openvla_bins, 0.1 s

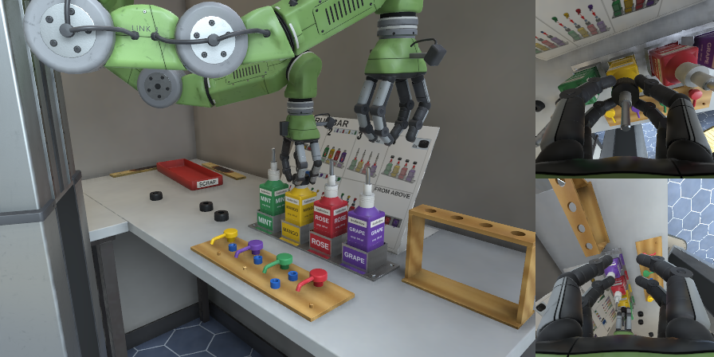R 203 -73 698, 3 96 27, -88 15 -45, 32, tips 18 -24 146, 18 24 146, -18 24 146, -18 -24 147. L 76 -2 998, 2 96 27, 39 24 -89, 24, tips 21 20 146, 18 -20 146, -18 -19 145, -18 19 145. Base. Camera 1220, -3 -96 -27

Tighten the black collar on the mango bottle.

128 128 128 128 128 128 65 128 128 128 128 128 128 128 128 128 128 128 128 128 128 128 128 128 128 83 128 128 128 128 128 128 128 128 128 128 128 128 128 128 128
